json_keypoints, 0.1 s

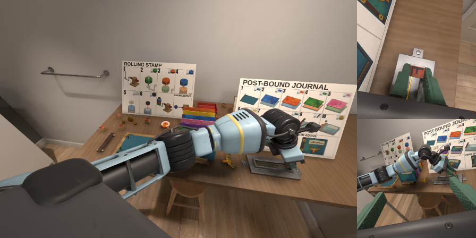R 295 -319 319, 62 73 -28, 71 -68 -21, 110. L 614 -185 45, 20 -54 -82, -93 -36 0, 23. Base. Head 30 40. Camera 188 43 461, 67 38 -64, 50 -87 0
{"right": {"points": [220.9, -406.4, 353.2, 249.5, -274.5, 332.9, 341.3, -362.6, 306.1]}, "left": {"points": [590.2, -120.9, 143.5, 594.3, -192.8, 45.1, 634.4, -177.5, 45.0]}, "base": [0.0, 0.0, 0.000], "head": [0.524, 0.695]}

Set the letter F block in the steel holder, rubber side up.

{"right": {"points": [220.9, -406.5, 353.1, 249.5, -274.6, 332.9, 341.3, -362.7, 306.0]}, "left": {"points": [590.6, -121.8, 139.7, 605.2, -190.8, 42.1, 623.9, -183.7, 41.9]}, "base": [-0.1, 0.0, 0.000], "head": [0.523, 0.696]}
